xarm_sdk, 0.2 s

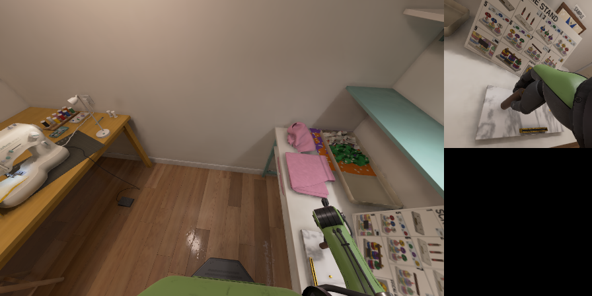R 284 -430 863, 1 0 -100, -42 -91 0, 17, tips 16 32 124, 24 64 125, 6 63 125, -10 43 55. Base. Head 5 48. Camera 129 6 1576, 67 6 -74, 9 -100 0
arm.set_servo_cartesian([284.0, -429.7, 862.5, 180.0, -0.4, -25.0])
arm.set_gripper_position(150)
arm.move_thumb(15.9, 31.8, 124.0)
arm.move_index(24.0, 64.3, 125.1)
arm.move_middle(6.2, 63.3, 125.0)
arm.move_ring(-9.9, 43.5, 55.4)
base.move(0.0, 0.0, 0.0)
head.move(4.9, 48.0)

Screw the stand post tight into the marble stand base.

arm.set_servo_cartesian([282.8, -429.2, 862.2, 179.8, -0.1, -25.0])
arm.set_gripper_position(148)
arm.move_thumb(15.9, 30.5, 124.0)
arm.move_index(24.2, 65.3, 124.9)
arm.move_middle(6.2, 64.2, 124.8)
arm.move_ring(-9.9, 42.9, 55.7)
base.move(-0.1, 0.0, 0.0)
head.move(5.0, 48.1)
